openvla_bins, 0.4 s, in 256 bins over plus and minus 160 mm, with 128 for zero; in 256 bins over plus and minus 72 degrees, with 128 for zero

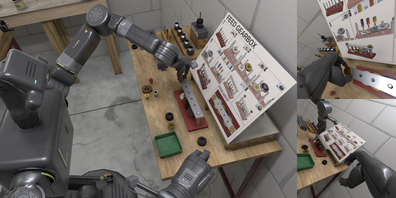R 137 199 632, 40 26 88, 49 -87 3, 51, tips 15 14 124, 23 79 126, 6 79 125, -10 40 66, -21 39 59. L 152 -96 970, 10 66 75, -57 65 -50, 13, tips 16 -28 124, 15 -67 125, 7 -43 69, -10 -40 61, -21 -40 55. Base. Camera 782, -10 -66 -74

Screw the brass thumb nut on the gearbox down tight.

128 128 128 128 128 128 134 128 128 128 128 128 128 128 128 128 128 128 128 128 128 128 127 127 129 134 173 178 0 128 124 126 128 133 127 128 128 124 128 128 126 128 127 126 128 128 128
